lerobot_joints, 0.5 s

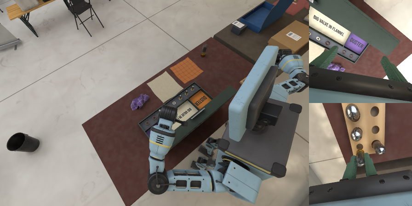R joints 117 132 -107 68 -96 80 -132, -49 -801 916, 0 0 -100, 94 -33 0, 20. L joints 109 37 -65 109 104 -115 76, 397 170 1202, 0 0 -100, 0 100 0, 110. Torso joints 494. Base. Camera 265 395 2036, 31 -34 -89, -84 -54 -9
{"right_j1.pos": 117.4, "right_j2.pos": 131.6, "right_j3.pos": -107.3, "right_j4.pos": 68.1, "right_j5.pos": -96.5, "right_j6.pos": 80.3, "right_j7.pos": -132.4, "right_grip.pos": 18, "left_j1.pos": 108.6, "left_j2.pos": 37.2, "left_j3.pos": -65.1, "left_j4.pos": 109.5, "left_j5.pos": 104.3, "left_j6.pos": -114.7, "left_j7.pos": 76.4, "left_grip.pos": 100, "t1.pos": 493.8, "forward.pos": 0.0, "left.pos": 0.0, "turn_left.pos": 0.0}

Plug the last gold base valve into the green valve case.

{"right_j1.pos": 112.0, "right_j2.pos": 131.8, "right_j3.pos": -100.7, "right_j4.pos": 84.9, "right_j5.pos": -95.4, "right_j6.pos": 85.0, "right_j7.pos": -131.3, "right_grip.pos": 14, "left_j1.pos": 108.9, "left_j2.pos": 37.2, "left_j3.pos": -64.9, "left_j4.pos": 109.5, "left_j5.pos": 104.5, "left_j6.pos": -114.9, "left_j7.pos": 76.6, "left_grip.pos": 100, "t1.pos": 492.3, "forward.pos": -0.1, "left.pos": 0.0, "turn_left.pos": 0.0}
